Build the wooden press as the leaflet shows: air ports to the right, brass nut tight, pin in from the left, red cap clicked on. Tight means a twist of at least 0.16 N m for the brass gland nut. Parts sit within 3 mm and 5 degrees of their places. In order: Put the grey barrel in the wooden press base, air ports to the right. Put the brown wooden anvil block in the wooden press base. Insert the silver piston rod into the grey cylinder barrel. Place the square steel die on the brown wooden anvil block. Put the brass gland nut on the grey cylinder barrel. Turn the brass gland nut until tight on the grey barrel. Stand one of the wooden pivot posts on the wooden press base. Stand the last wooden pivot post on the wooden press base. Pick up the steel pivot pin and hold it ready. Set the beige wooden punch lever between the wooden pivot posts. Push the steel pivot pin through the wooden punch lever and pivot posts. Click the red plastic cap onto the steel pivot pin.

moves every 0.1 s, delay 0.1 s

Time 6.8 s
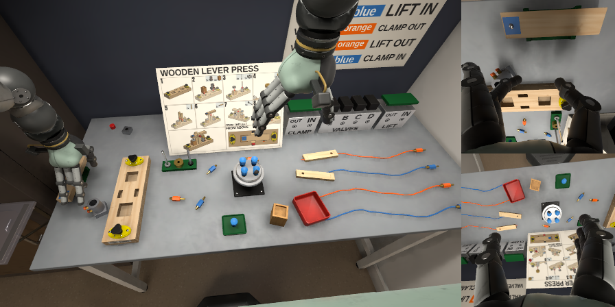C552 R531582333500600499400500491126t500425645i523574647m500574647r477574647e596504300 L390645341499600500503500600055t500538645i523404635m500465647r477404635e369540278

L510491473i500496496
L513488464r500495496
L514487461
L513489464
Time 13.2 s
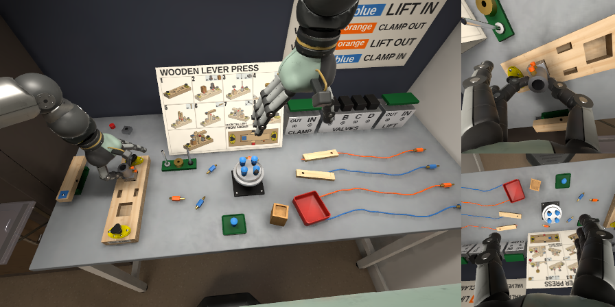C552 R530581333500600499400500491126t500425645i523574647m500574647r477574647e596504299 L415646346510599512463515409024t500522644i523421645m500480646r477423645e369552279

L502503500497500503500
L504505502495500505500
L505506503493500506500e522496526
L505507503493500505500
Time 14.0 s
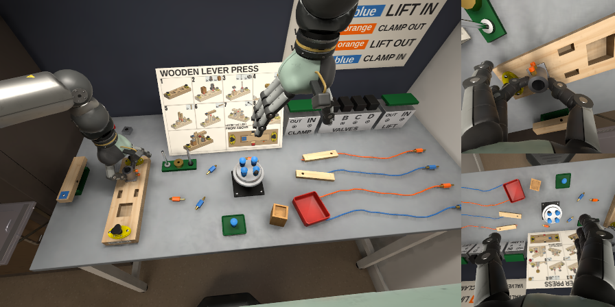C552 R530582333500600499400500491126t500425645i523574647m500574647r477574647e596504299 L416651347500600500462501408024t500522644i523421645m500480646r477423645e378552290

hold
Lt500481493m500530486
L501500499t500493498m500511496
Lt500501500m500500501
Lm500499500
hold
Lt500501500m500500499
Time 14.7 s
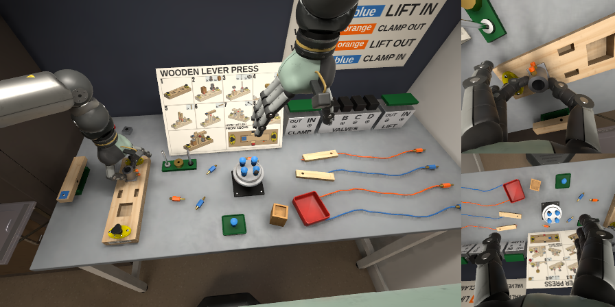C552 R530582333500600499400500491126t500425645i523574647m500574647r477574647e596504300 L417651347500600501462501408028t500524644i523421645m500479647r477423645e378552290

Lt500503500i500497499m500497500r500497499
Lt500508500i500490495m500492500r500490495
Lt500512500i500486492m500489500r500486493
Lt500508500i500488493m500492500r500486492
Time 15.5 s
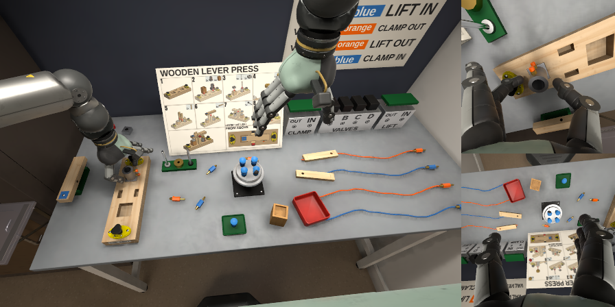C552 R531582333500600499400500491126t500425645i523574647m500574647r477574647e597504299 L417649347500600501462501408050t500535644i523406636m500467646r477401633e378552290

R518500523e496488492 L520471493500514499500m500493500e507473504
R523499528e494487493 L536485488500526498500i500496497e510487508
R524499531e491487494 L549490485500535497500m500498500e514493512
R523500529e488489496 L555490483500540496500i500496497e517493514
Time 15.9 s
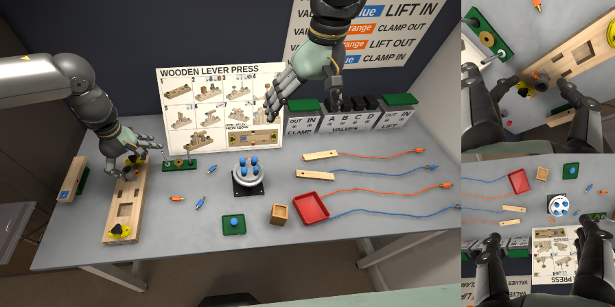C552 R539582345500600499400500491126t500425645i523574647m500574647r477574647e595499296 L427639344503600500438502421063t500541645i523402634m500460646r477398630e380541291

R519499523e490494500 L557491482501542495500i500496496e519493515
R513498516 L557492482502542495500e521494516
R507499507 L556493481503541494500i500497497e524493516
L557494481503542494500i500497498e524494516
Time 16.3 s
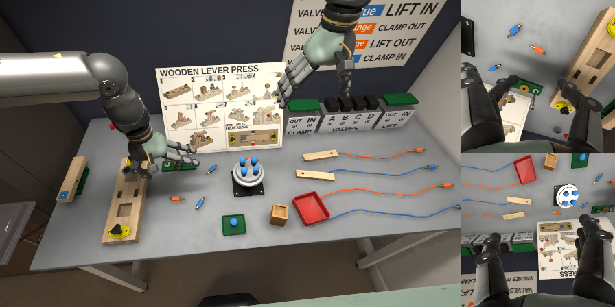C552 R546582354500600499400500491126t500425645i523574647m500574647r477574647e592496295 L452636337510600498404509473065t500542645i523401632m500459647r477398630e388537297

L556495481504542494500e528497517
L556497482505541494500i500497497e530498517
L556498482506541493500e532499516
L556499482507541493500e533499515
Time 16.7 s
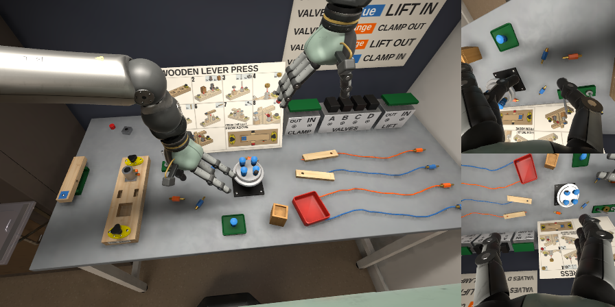C552 R546582354500600499400500491126t500425645i523574647m500574647r477574647e592496295 L477634329517599496408517536065t500542645i523398630m500459647r477398630e400535304

L556500482507541493500e537501515
L556501482508540493500e538500513
L556503482509540492500
L556504481510541492500
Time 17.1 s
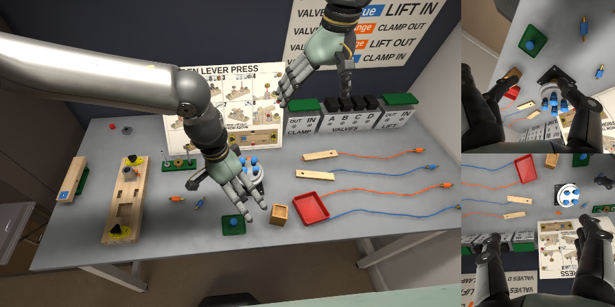C552 R546582354500600499400500491126t500425645i523574647m500574647r477574647e592496295 L502635321523597494449518584065t500542645i523398629m500459647r477398630e416534310

L555504482510540492500
L551505483510537492500
L543506485509531493500e535502503
L533507488507524495500e530502501
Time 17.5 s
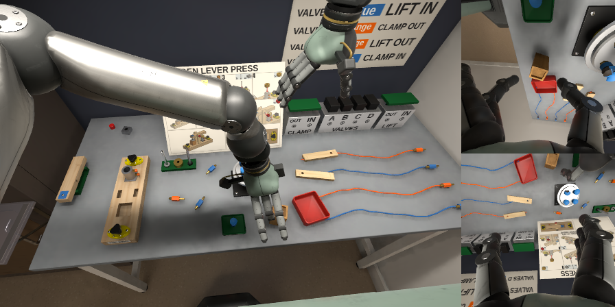C552 R546582354500600499400500491126t500425645i523574647m500574647r477574647e592496295 L525637314530595492506507600065t500542645i523398629m500459647r477398630e434536314

L517515493504513497500e519508501
L504521497e508515502
L499514500
hold
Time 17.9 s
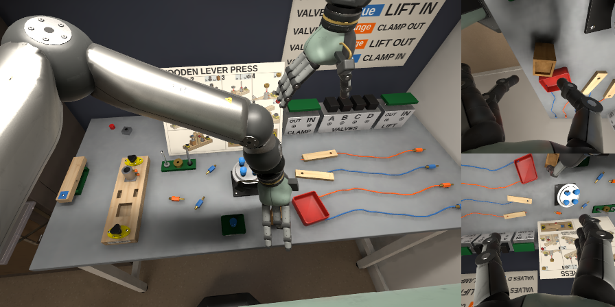C552 R546582354500600499400500491126t500425645i523574647m500574647r477574647e591496295 L532644312532594491523502597065t500542645i523398629m500459647r477398630e443539314

hold
hold
hold
hold
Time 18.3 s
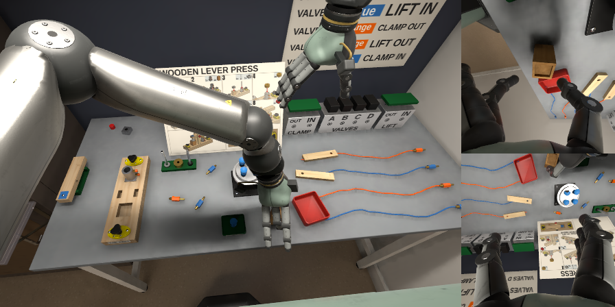C552 R546582354500600499400500491126t500425645i523574647m500574647r477574647e592496295 L532645312532594491523501597065t500542645i523398629m500459647r477398630e443540315

R498499498 L498499499
R497498498 L497499499
hold
hold
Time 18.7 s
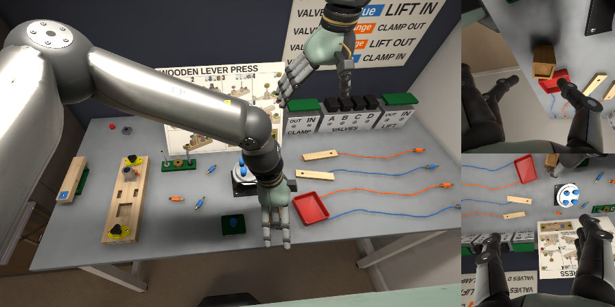C552 R546582354500600499400500491126t500425645i523574647m500574647r477574647e592496295 L532645312532594491523502597065t500542645i523398629m500459647r477398630e443540314

hold
L499507502501500499500
L499516505502501499500
L499520504
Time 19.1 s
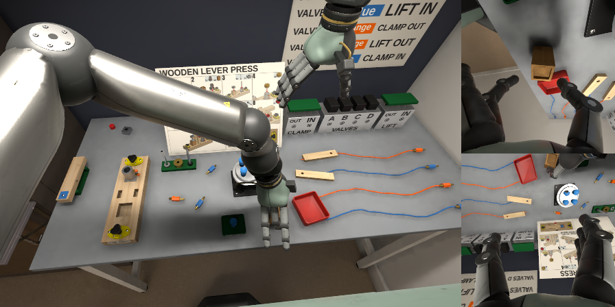C552 R546582354500600499400500491126t500425645i523574647m500574647r477574647e591496295 L532647313532594492523501597065t500542645i523398629m500459647r477398630e443541315

L499518501501500500500
L499511499
hold
hold
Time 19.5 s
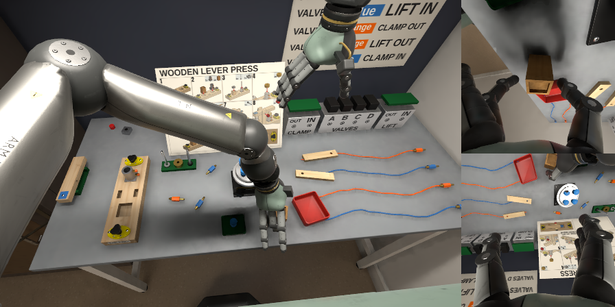C552 R546582354500600499400500491126t500425645i523574647m500574647r477574647e592496295 L532654314532594493524500597065t500542645i523398629m500459647r477398630e444546315

R499499498
Lt500499500m500502500
L499500499t500495500m500505500
Lt500492500m500508500
L499500499t500489500m500511500
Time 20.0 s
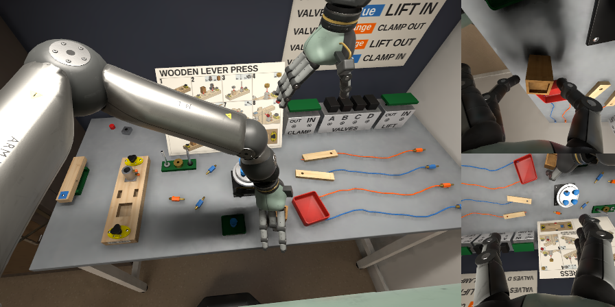C552 R546582354500600499400500491126t500425645i523574647m500574647r477574647e592496295 L531654314532594493523499597060t500540645i523398629m500462647r477398630e444546315

Lt500488500m500512500
Lt500488500m500512500
Lt500493498i500501501m500510497r500501501
Lt500484495i500505504m500523492r500505504
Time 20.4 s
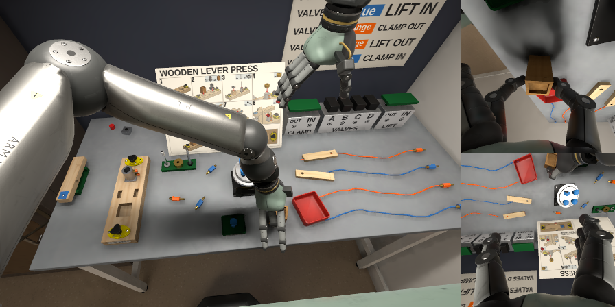C552 R546582354500600499400500491126t500425645i523574647m500574647r477574647e592496295 L531654314532594493523499597037t500529646i523398629m500474647r477398630e444546315

Lt500475490i500506505m500536483r500506505
Lt500473489i500506505m500538481r500506505
Lt500472489i500506505m500539481r500506505
Li500506505r500507505
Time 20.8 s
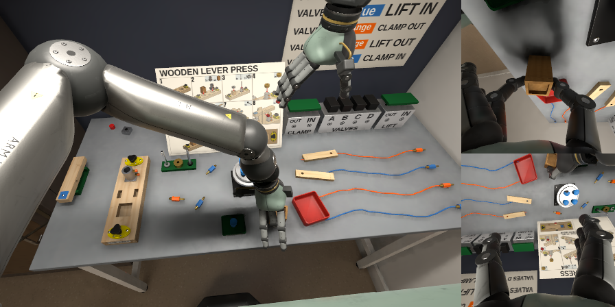C552 R546582354500600499400500491126t500425645i523574647m500574647r477574647e592496295 L531654314532594493523499597033t500527644i523403634m500476646r477404635e444546315

Li500507505r500507505
Li500507504r500507504
Li500506504r500506504
L499498499i500506504r500505503
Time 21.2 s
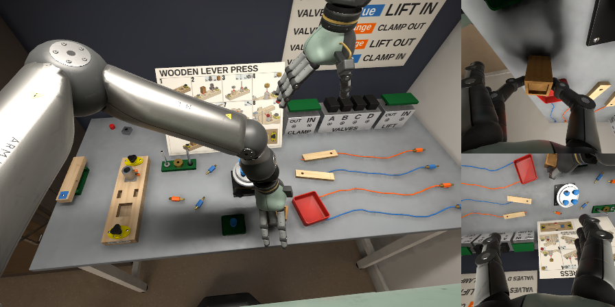C552 R546582354500600499400500491126t500425645i523574647m500574647r477574647e592496295 L531654314532594493523499597033t500526644i523412640m500476646r477412640e444546315

L499489499i500506503r500505503
L497480499i500503501r500503501
L484475500501504501500
L470471500501509502500i500503501m500539480r500502501
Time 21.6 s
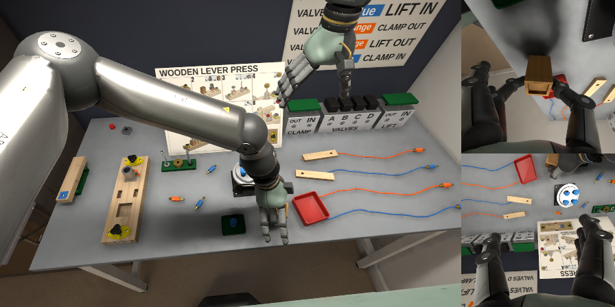C552 R546582354500600499400500491126t500425645i523574647m500574647r477574647e592496295 L530648314532594493524499597033t500526644i523417643m500476646r477417643e443543315

L459468501502513503500i500505502r500504502e472465493
L452466501502515504500e470461489
L448467502502516504500
L447469502501517504500
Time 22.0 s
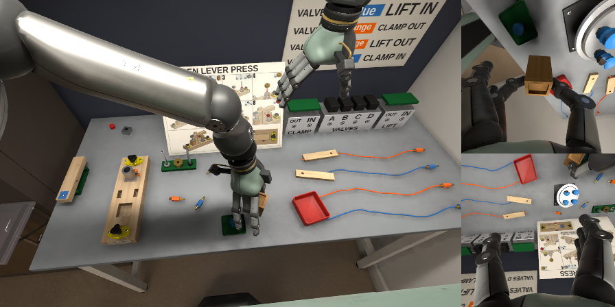C552 R546581354500600499400500491126t500425645i523574647m500574647r477574647e592496295 L512634315526596490542498590033t500526644i523421644m500476646r477421645e431529312

L444473502501518504500
L443478502501518504500
L442482502501519504500e472476480
L439486502500519504500e475478479
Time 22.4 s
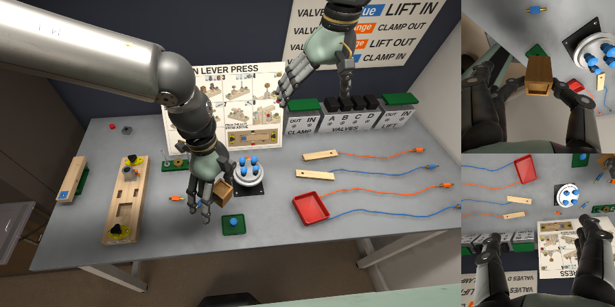C552 R546581354500600499400500491126t500425645i523574647m500574647r477574647e592496295 L488624317518597486565499576033t500526644i523422645m500476646r477421645e415516304

L440492502499519504500
L440498503499519504500e474498486
L439503504499519503500e468512490
L441509503499519503500e468522494
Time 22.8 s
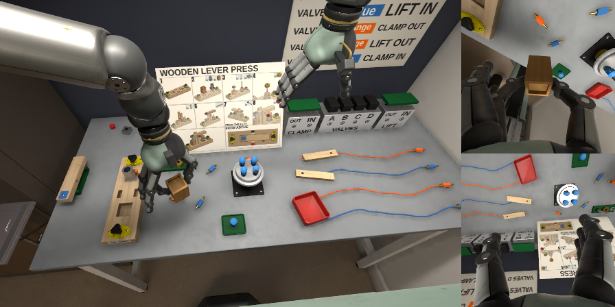C552 R546581354500600499400500491126t500425645i523574647m500574647r477574647e592496295 L462621318508598481584503554033t500526644i523422645m500476646r477421645e403510296

L441514503499519503500e471526495
L442519503498519503500e478522496
L445523502498518503500
L450525502498516503500e490516499
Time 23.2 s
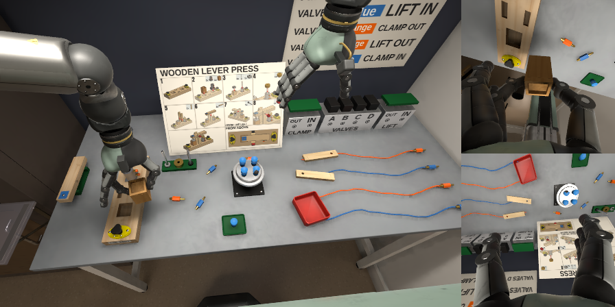C552 R546582354500600499400500491126t500425645i523574647m500574647r477574647e592496295 L436628319499597477596507528033t500526644i523422645m500476646r477421645e390520292

L457524502498513503500e491520501
L466522501498511502500
L481521501
L495519500
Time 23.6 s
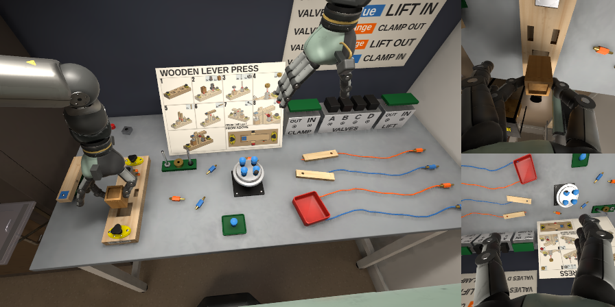C552 R546581354500600499400500491126t500425645i523574647m500574647r477574647e592496295 L419638320493596474599510510033t500526644i523422645m500476646r477421645e385526291

L501511499
hold
L501499499
hold
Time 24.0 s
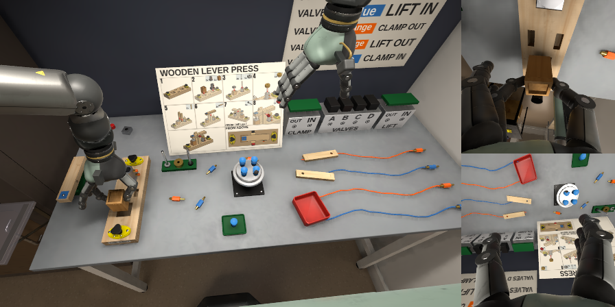C552 R546582354500600499400500491126t500425645i523574647m500574647r477574647e592496295 L419643320492596474599511510033t500526644i523422645m500476646r477421645e385529292

hold
hold
L501500499
L502500499
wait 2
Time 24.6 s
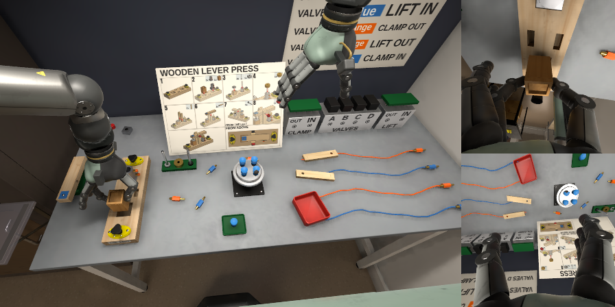C552 R546582354500600499400500491126t500425645i523574647m500574647r477574647e592496295 L419643320492596475599511510033t500526644i523422645m500476646r477421645e385530293

L500499499500501500500
hold
L500500497
L501503493500501501500
